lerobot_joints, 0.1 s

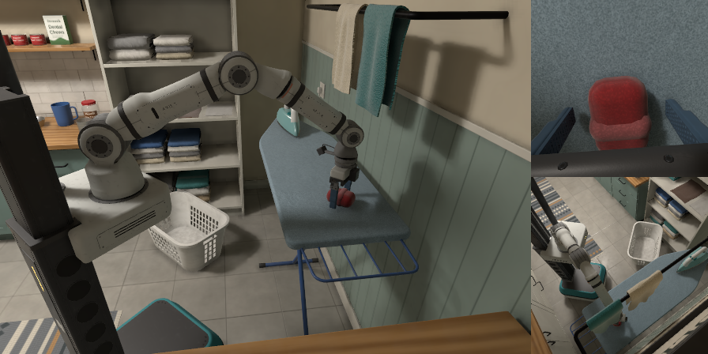R joints 45 61 65 0 55 41, 544 -490 904, 0 1 -100, 100 5 0, 106. Torso joints 578. Camera -325 -847 1481, 69 53 -48, 61 -79 0
{"j1.pos": 45.5, "j2.pos": 60.6, "j3.pos": 65.0, "j4.pos": 0.4, "j5.pos": 54.7, "j6.pos": 41.3, "grip.pos": 96, "t1.pos": 577.8}

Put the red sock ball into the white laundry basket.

{"j1.pos": 45.5, "j2.pos": 60.5, "j3.pos": 65.2, "j4.pos": 0.4, "j5.pos": 54.5, "j6.pos": 41.3, "grip.pos": 93, "t1.pos": 577.8}
